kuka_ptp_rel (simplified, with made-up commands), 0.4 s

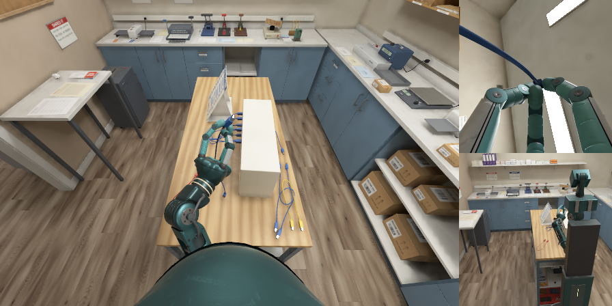R joints -31 -1 141 -69 -72 33, 463 5 498, 67 -36 65, -53 39 75, 9, tips 0 -8 152, 17 10 156, 10 -6 134. Torso joints 832. Base. Head 0 50. Camera 107 0 822, 64 0 -77, 0 -100 0

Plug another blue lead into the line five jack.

PTP_REL {A1 -0.43, A2 4.19, A3 -4.75, A4 2.18, A5 -6.39, A6 13.17}
GRIP(0.0)
